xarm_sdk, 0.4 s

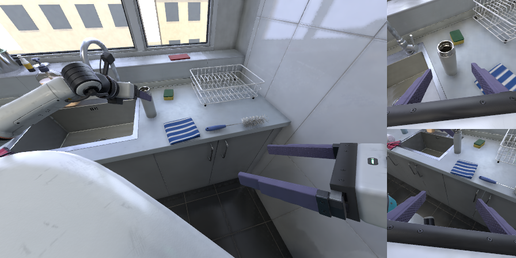R 349 -16 233, 14 76 -63, 93 -32 -18, 128. L 442 512 184, 68 31 -66, 42 -91 0, 100. Camera 139 41 500, 60 36 -72, 51 -86 0
right.set_servo_cartesian([348.6, -15.8, 233.4, -164.3, -48.8, 59.1])
right.set_gripper_position(850)
left.set_servo_cartesian([441.6, 512.3, 184.4, 179.7, -48.6, 24.7])
left.set_gripper_position(664)

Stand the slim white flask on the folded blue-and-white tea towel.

right.set_servo_cartesian([348.5, -15.7, 233.4, -164.2, -48.8, 59.1])
left.set_servo_cartesian([459.6, 524.3, 162.0, 180.1, -48.8, 25.4])
